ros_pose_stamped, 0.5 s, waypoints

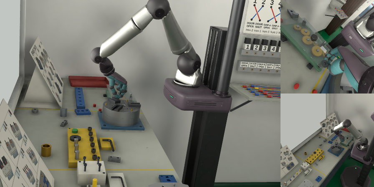R 386 -59 68, -1 0 -100, -97 -23 1, 0, tips 5 46 119, 24 62 126, 5 54 123, -10 43 56, -22 42 51. Base. Camera 741 1627 631, -26 -92 -30, -97 23 11
pose: {position: {x: 0.3862, y: -0.0590, z: 0.0682}, orientation: {x: 0.784, y: -0.621, z: -0.004, w: 0.003}}
gripper: {position: 0.0000}
thumb: {thumb_x: 0.0051, thumb_y: 0.0457, thumb_z: 0.1188}
index: {index_x: 0.0241, index_y: 0.0618, index_z: 0.1258}
middle: {middle_x: 0.0050, middle_y: 0.0537, middle_z: 0.1227}
ring: {ring_x: -0.0103, ring_y: 0.0431, ring_z: 0.0560}
little: {little_x: -0.0219, little_y: 0.0420, little_z: 0.0507}
base: {forward: 0.0000, left: 0.0000, turn_left: 0.000}

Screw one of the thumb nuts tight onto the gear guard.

pose: {position: {x: 0.3915, y: -0.0626, z: 0.0689}, orientation: {x: 0.786, y: -0.618, z: 0.001, w: 0.001}}
gripper: {position: 0.0284}
thumb: {thumb_x: 0.0096, thumb_y: 0.0239, thumb_z: 0.1229}
index: {index_x: 0.0233, index_y: 0.0736, index_z: 0.1255}
middle: {middle_x: 0.0058, middle_y: 0.0704, middle_z: 0.1245}
ring: {ring_x: -0.0103, ring_y: 0.0431, ring_z: 0.0600}
little: {little_x: -0.0209, little_y: 0.0390, little_z: 0.0537}
base: {forward: 0.0000, left: 0.0001, turn_left: 0.000}
